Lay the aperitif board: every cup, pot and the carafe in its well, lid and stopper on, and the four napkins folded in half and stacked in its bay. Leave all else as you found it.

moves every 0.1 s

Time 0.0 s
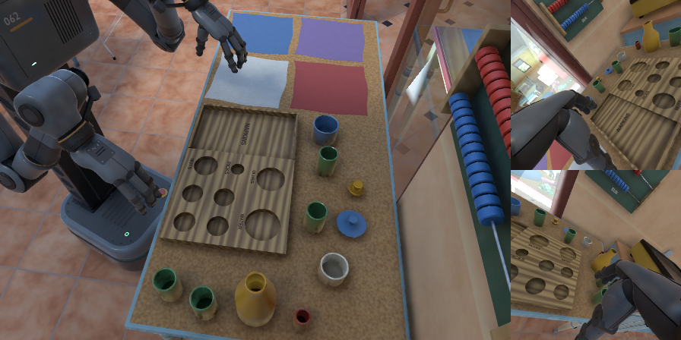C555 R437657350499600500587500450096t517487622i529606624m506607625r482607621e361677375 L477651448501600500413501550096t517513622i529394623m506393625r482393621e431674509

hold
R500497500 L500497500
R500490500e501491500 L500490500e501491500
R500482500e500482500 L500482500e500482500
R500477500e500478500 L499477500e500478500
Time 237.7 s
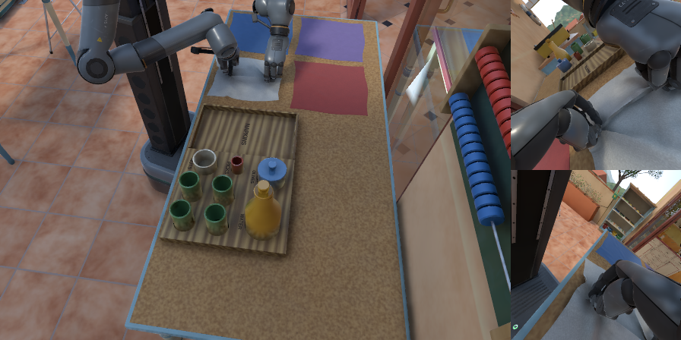C555 R478705500499600499513501599000t518548620i524556624m506545622r486543556e395655446 L516704495500600499514501599000t519451618i525439623m506462620r486458557e530620600

R500496500 L500495499
R500494500 L500494500
R500494500 L500494500
R500493500 L500493500
R500492500 L500493500
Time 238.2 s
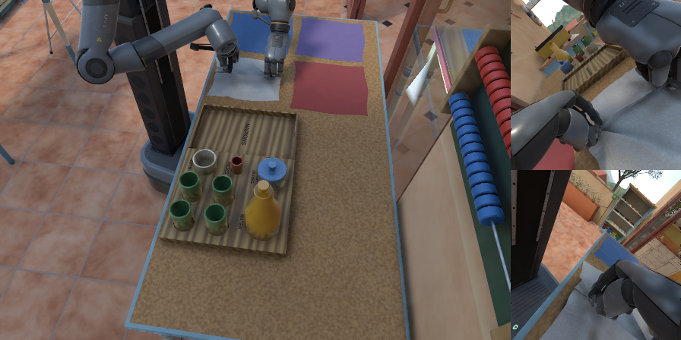C555 R478702500499600499513501599000t518548620i524556624m506545622r486543556e395654446 L516701495500600499514501599000t519451618i525439623m506462620r486458557e531618600

R500492500 L500492500
R500492500 L500491500
R500492500 L500491500
R500492500 L500492500
R500494500m500494496 L500494500
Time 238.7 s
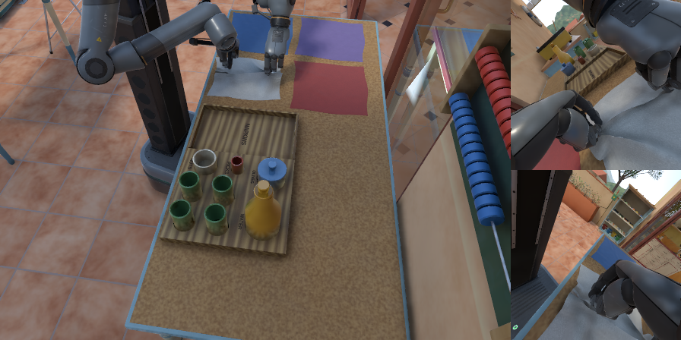C555 R478697500499600499513501599000t518548620i524556624m506545622r486543556e396654445 L516696495500600499514501599000t519451618i525439623m506462620r486458557e531615601

hold
hold
hold
hold
Lt498511506i500497502m500491505r500502510
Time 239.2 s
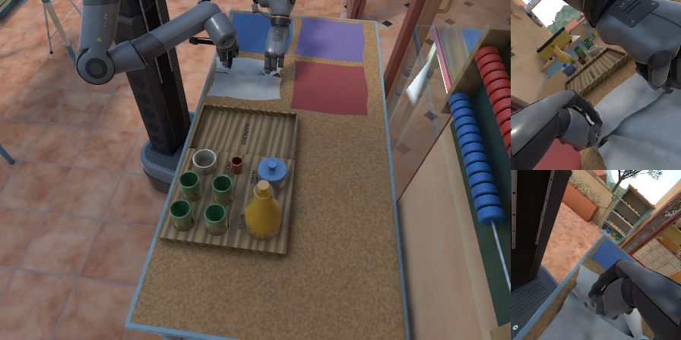C555 R478697500499600499513501599000t518548620i524556624m506545622r486543556e396654445 L516696495500600499514501599000t519450618i525441623m506462620r486458557e532615601

Lt498510506i500499502m500489505
Rt501511495i499490496m500497498r500500501 Lt498517505i500498501m500478505
R500501501t500493502i500504500m500513503r500499504 Lt498519502i501494500m500476502
R500502502500501500500t499467505i502523501m500534504r500497507 L500501500501500500500t498521501i501488500m500477501
R500502501t498455504i503528501m500542503r500499506 L500503500t499519500i501484500m500480500
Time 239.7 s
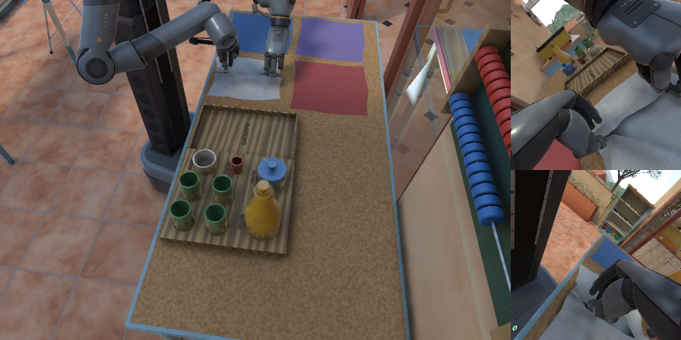C555 R478697500499600499514501599006t518539622i525564625m506559625r487541560e396654445 L516696495500600500514500599022t517472624i525433624m506434625r487459567e532615601

R500503500t499463501i502525500r500500506 L500504500t500518500i502483500m500481500
R500506500i501515499m500515499r500500504 L500506501t500518500i502483500m500482500
R500507500t500493499m500505499 L500507501t500514500i501487500m500487500
R499508500 L500508500
R499509500e498502504 L500508500
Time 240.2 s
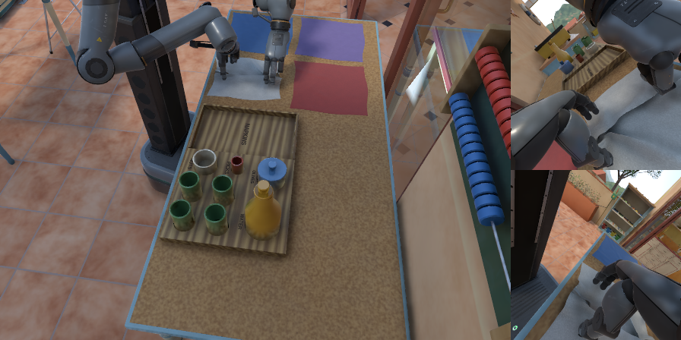C555 R478700500499600499514501599072t517503623i528591625m506591625r487540566e396654445 L516700495500600500514500599070t517496624i528410625m506410625r487459567e531617600

R500509500e498502504 L500509500
R500508500 L499508500
R500506501 L499507500
R500506500 L500506500
R500505500 L500505500
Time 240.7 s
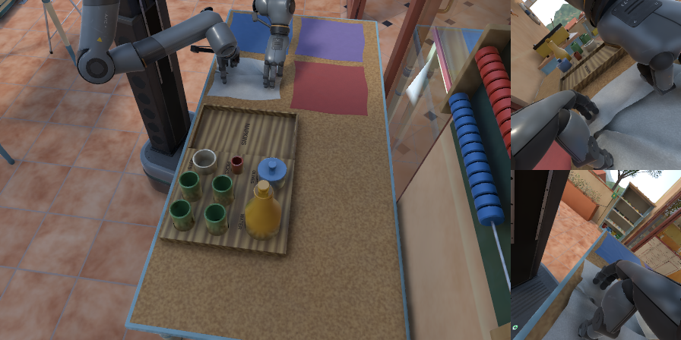C555 R478705500499600499514501599072t517502623i528591625m506591625r487540566e395655447 L516704495500600500514500599072t516498624i528409625m506409625r487459567e530619600

R500504500 L500504500
R500503500 L500503501
L500503501
R500502500m500501500
hold
Lm500499500
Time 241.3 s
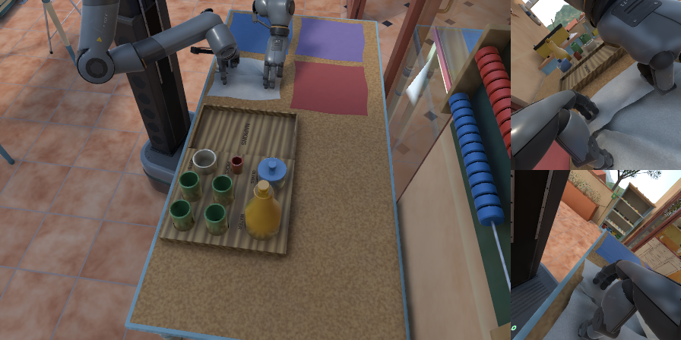C555 R478706501500600500514500599072t517502623i528591625m506590624r487540566e395655447 L516705495501600499514501599072t516498624i528409625m506409624r487459567e530620600

Rm500502501
Rt502511501i499489500m500490501
R500502499499500500500
R500502499t501509500
hold
Lm500500501
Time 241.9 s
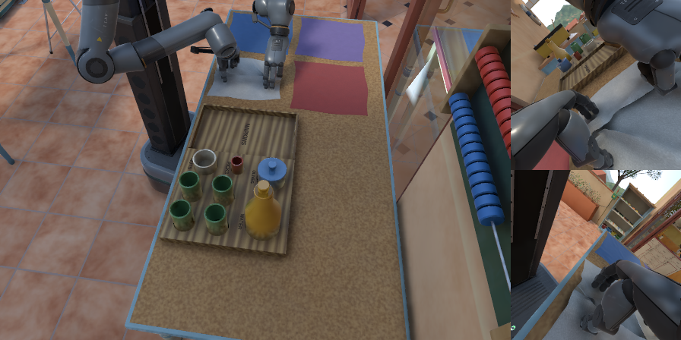C555 R478705501500600500514500599055t518512624i527580625m506586625r487540566e395655447 L516705495501600499514501599072t516498624i528409625m506408624r487459567e530620600

hold
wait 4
Lt502489500i499511500m500511500
hold
hold
hold
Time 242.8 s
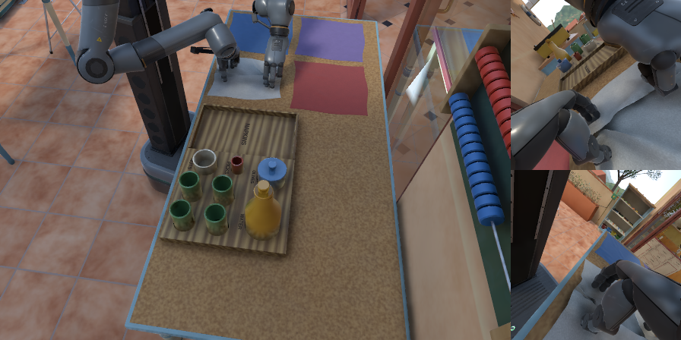C555 R478705501500600500514500599053t518514624i527580625m506585625r487540566e395655447 L516705494501600499514501599054t518488624i527419625m506415625r487459567e530620600

hold
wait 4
R500503498500500501500 L501503501500500500500
R500504497501500501500
L501503502t500499500
R499504498500500500500 L501503501500500500500t500499500
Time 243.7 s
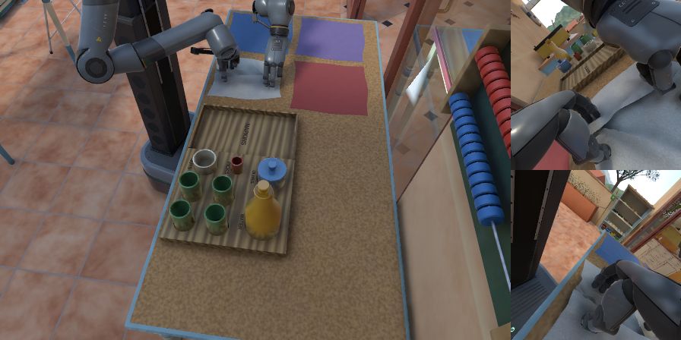C555 R478705501500600501514499599050t518515623i527580625m506581625r487540566e395655446 L516705495501600499514501599051t518487624i527420625m506419624r487459567e530620600

hold
hold
Rt500498501 Lt500499500
Rt500497501
Ri499493500m500493500
R500504499t502507500i499492500m500491500
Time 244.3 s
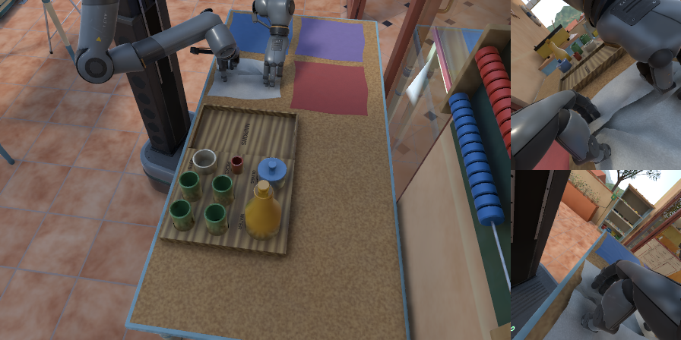C555 R478705501500600500514500599045t518515624i526576625m506577625r487540566e395654446 L516705495501600499514501599050t518486624i527420625m506419624r487459567e530620600

Rt503513500
Rt503518498 Lt500500501
Rt503522497
Rt503521496
Rt503519496 Lt500499500
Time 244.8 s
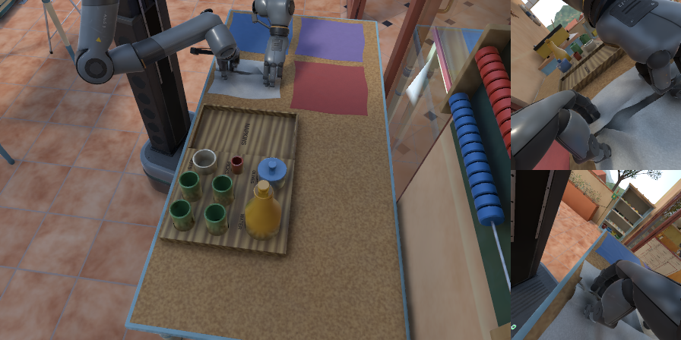C555 R478705500500600500514500599021t521533622i526571624m506571624r487540566e395654446 L516705495501600499514501599050t518487624i527420625m506420624r487459567e530620600

Rt501507498
Rt499490501 Lt500499499
Rt498485502
Rt498488502 Lt500500498
hold
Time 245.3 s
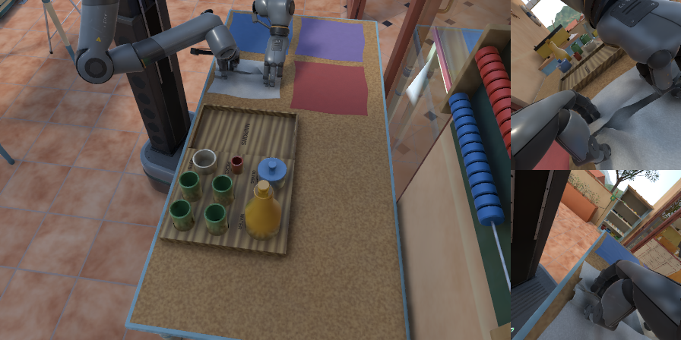C555 R478706501500600501514499599026t520528622i526570624m506570624r487540566e395654446 L516705495501600499514501599049t518486623i527420625m506420624r487459567e530620600

Rt499493501 Lt500499500
Lt500500501
Lt501494501i499507500m500507500
Lt501490501i499508500m500508500
Lt502484501
Lt503479500
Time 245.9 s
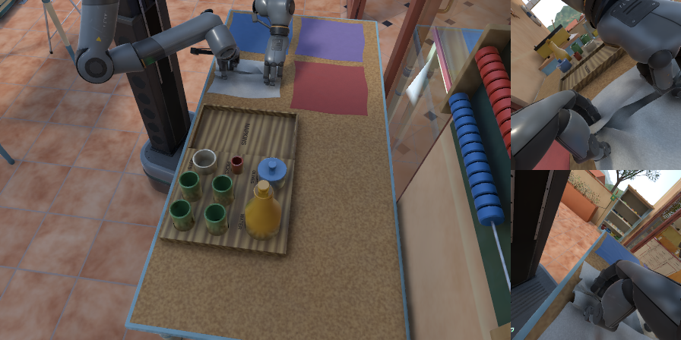C555 R478706501500600501514499599028t520526622i526570624m506570624r487540566e395654447 L516705495501600499514501599041t519484624i526426625m506426624r487459567e530620600

Lt503477498
Rt500496501 Lt504476495
Lt502485495
Lt501497496
R500503498 Lt498511499
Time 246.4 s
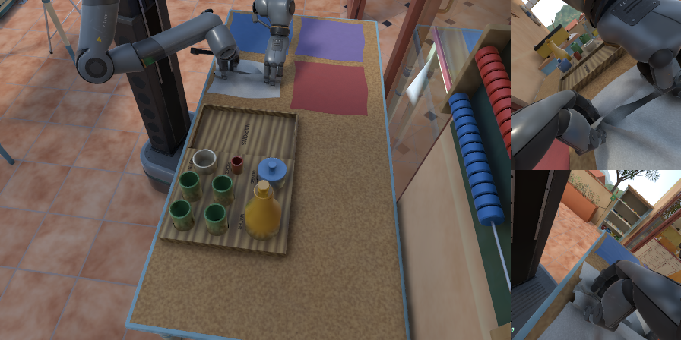C555 R478706501500600501514499599028t520526622i526570624m506571624r487540566e395654447 L516705495501600499514501599018t522464621i526431624m506428624r487459567e530620600

Lt498513502
Lt498510503
Lt499506502
Lt499505502
Lt499508501
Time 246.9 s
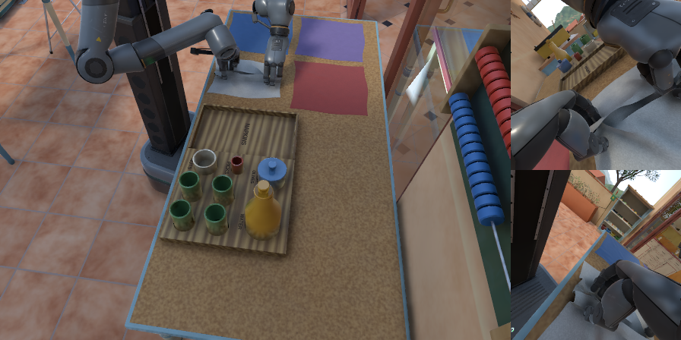C555 R478706501500600501514499599028t520526622i526571625m506571625r487540566e395654446 L516705495501600499514501599030t519475623i526429624m506428624r487459567e530620600

Lt499511501
Lt499514501
Lt498515501
Lt498515501
Lt499506500
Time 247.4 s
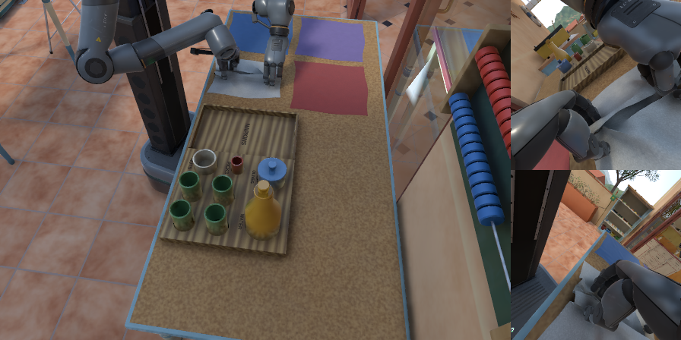C555 R478706501500600501514499599028t520526622i526571625m506571625r487540566e395654447 L516704494501600499515501599038t518483624i526428625m506428624r487459567e530620600

Lt501499500
Lt501496499
Lt501493499
L501503501501500500500t502491499
L500503500t502490499
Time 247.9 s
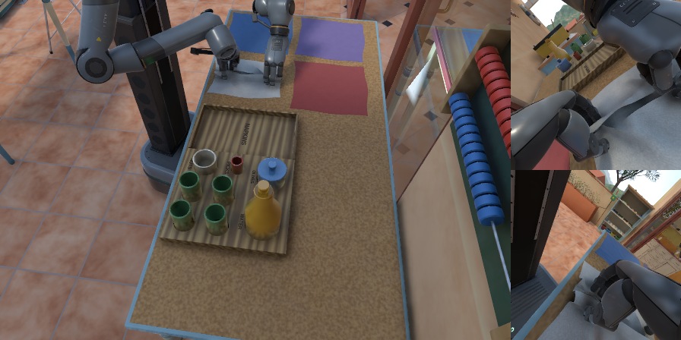C555 R478706501500600501514499599028t520526623i526571625m506571625r487540566e395654446 L516705495501600500514500599031t520476623i526428624m506428624r487459567e530620600

Lt501496500
Lt499503500
Lt499505501
hold
Rt501505501i499492500m500491500 Lt500503500
Lt499505500
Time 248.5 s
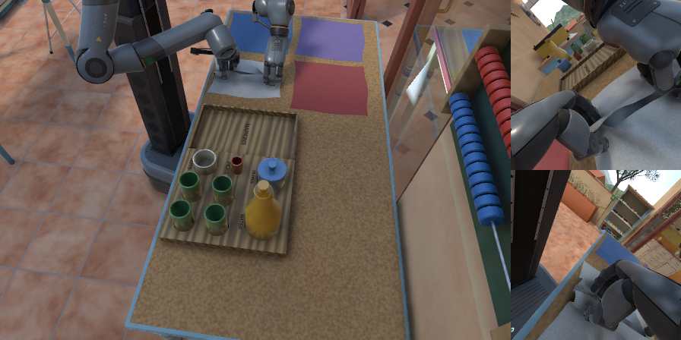C555 R478706501500600501514499599028t520526623i526570625m506571625r487540566e395654446 L516705495501600499514501599031t520476623i526429624m506428624r487459567e530620600

Rt501506501i499492500 Lt499508500
Rt501508501 Lt499505500
Rt502510500 Lt500502501
Rt502512499 Lt500498500
Rt502512497 Lt501496500
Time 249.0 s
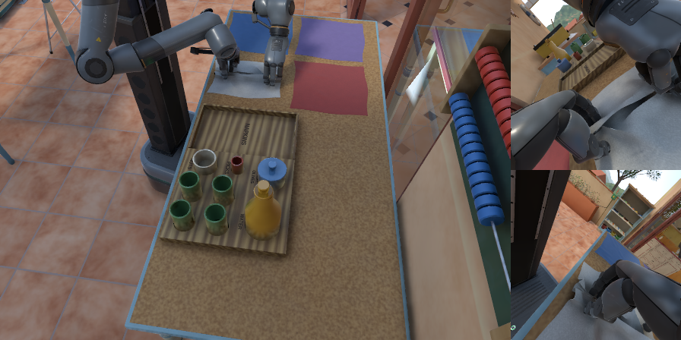C555 R478705500500600500514500599014t521531625i525562625m506562625r487540566e395654446 L516705495501600500514500599037t519482624i526429624m506428624r487459567e530620600

Rt502511496 Lt501494500
Rt501505497 Lt501491500
Rt500502497 Lt502490500
Rt500501496 Lt502489499
Rt500501497 Lt502488498
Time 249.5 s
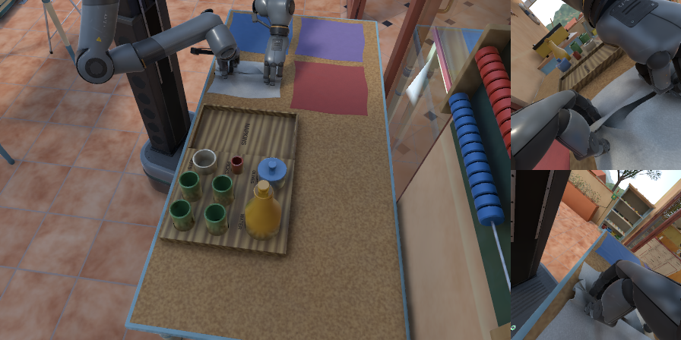C555 R478706500500600501514499599011t521533622i525560624m506561624r487540566e395654446 L516705495501600500514500599034t519479625i526428625m506428624r487459567e530620600

Rt500499501i500503501 Lt502489497
Rt500498503i500506502 Lt501494497
Ri501508502 Lt501496500i500504500m500504500
Ri501510502 Lt500499502i499507501m500509501
Rt500497501i500505501 Lt500500502i499507501m500509501
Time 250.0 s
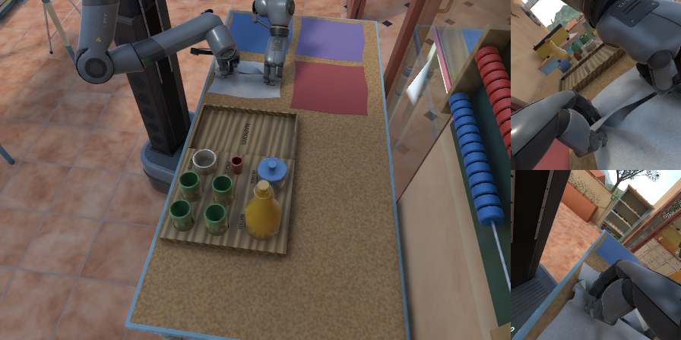C555 R478705500500600501514499599012t521534623i525562625m506562624r487540566e395654446 L516705494501600499514501599020t521468623i526430625m506432625r487459567e530620600

Li499508500
Rt500497501i500502500 Lm500503499
Ri500501500
Rt499495502i500499500
Rt499493502
Rt499491502
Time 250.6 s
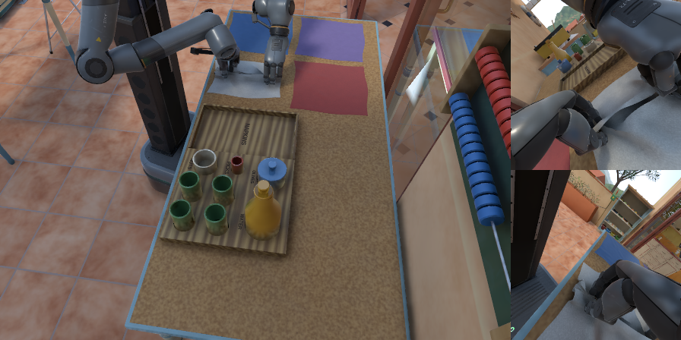C555 R478705501500600501514499599012t521533624i525562625m506562624r487540566e395654446 L516704494501600499514501599016t521468624i525433626m506439624r487459567e530620600

Rt499490502
Rt499489501
Rt499489501
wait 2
R500503497t499491501 L501503502
R500502497t499492501 L501502502
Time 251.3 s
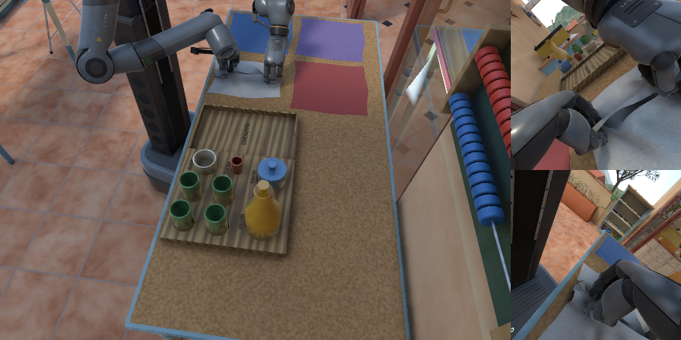C555 R478705501500600501514499599015t520530624i525561625m506562624r487540566e395655447 L516704494500600499514501599016t521468624i525434626m506439624r487459567e530620600

R500501498t500494502 L501501502
Rt500498501
Rt501501500
Rt501502500
Rt501504500i500497500m500496500
Rt502509499i499493498m500494497
